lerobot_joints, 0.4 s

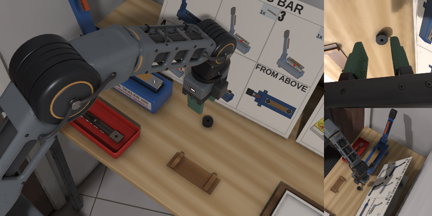R joints 11 39 79 1 63 -100, 591 -99 82, 0 1 -100, 100 -1 0, 38. Torso joints 405. Camera 107 -375 815, 45 37 -81, 65 -76 2
{"j1.pos": 10.8, "j2.pos": 38.6, "j3.pos": 78.5, "j4.pos": 0.6, "j5.pos": 62.7, "j6.pos": -100.4, "grip.pos": 41, "t1.pos": 405.0}

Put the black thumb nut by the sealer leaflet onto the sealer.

{"j1.pos": 13.0, "j2.pos": 42.2, "j3.pos": 77.7, "j4.pos": 0.0, "j5.pos": 59.8, "j6.pos": -107.1, "grip.pos": 41, "t1.pos": 405.1}
